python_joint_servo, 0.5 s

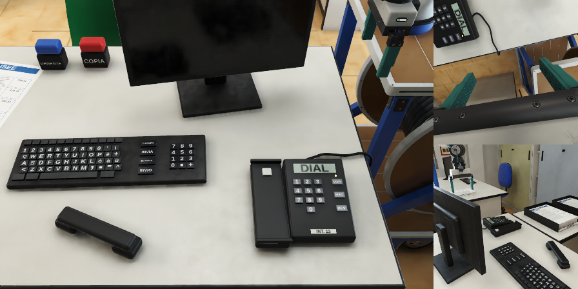R joints -60 2 127 0 51 60, 443 333 265, 0 0 -100, 0 -100 0, 110. Camera 759 1017 768, 0 -66 -75, -100 0 0
arm.servo_j([-1.050, 0.042, 2.214, 0.000, 0.886, 1.050])
arm.gripper.move(0.110)

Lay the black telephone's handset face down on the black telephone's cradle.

arm.servo_j([-0.978, 0.180, 2.106, -0.038, 0.798, 1.060])
arm.gripper.move(0.085)
